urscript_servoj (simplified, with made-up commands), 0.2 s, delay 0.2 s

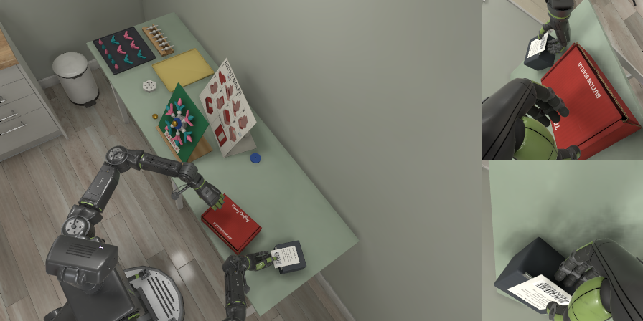R joints 98 34 -125 95 32 -60 -72, 648 -246 926, 96 -27 0, 0 0 -100, 28, tips 15 25 124, 21 68 125, 4 68 125, -12 68 122, -28 70 109. L joints 90 41 -82 93 96 -60 -29, 541 102 1005, 20 5 -98, -25 97 0, 39, tips 15 -20 124, 21 -74 125, 4 -74 125, -13 -75 122, -27 -77 109. Torso joints 398. Base. Camera 224 -346 2444, 34 34 -88, 82 -57 10
right: servoj([1.7056, 0.5909, -2.1782, 1.6609, 0.5611, -1.0490, -1.2584])
right: rq_move(181)
right: set_thumb([0.015, 0.025, 0.124])
right: set_index([0.021, 0.068, 0.125])
right: set_middle([0.004, 0.068, 0.125])
right: set_ring([-0.012, 0.068, 0.122])
right: set_little([-0.028, 0.070, 0.109])
left: servoj([1.5705, 0.7158, -1.4283, 1.6238, 1.6743, -1.0447, -0.4993])
left: rq_move(150)
left: set_thumb([0.015, -0.020, 0.124])
left: set_index([0.021, -0.074, 0.125])
left: set_middle([0.004, -0.074, 0.125])
left: set_ring([-0.013, -0.075, 0.122])
left: set_little([-0.027, -0.077, 0.109])
set_torso([0.398])
set_base([0.000, 0.000, 0.0000])

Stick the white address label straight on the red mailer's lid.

right: servoj([1.7064, 0.5904, -2.1776, 1.6617, 0.5620, -1.0500, -1.2586])
right: rq_move(221)
right: set_thumb([0.015, 0.033, 0.124])
right: set_index([0.021, 0.060, 0.125])
right: set_middle([0.004, 0.060, 0.125])
right: set_ring([-0.012, 0.059, 0.122])
right: set_little([-0.027, 0.061, 0.109])
set_base([0.000, 0.000, -0.0004])
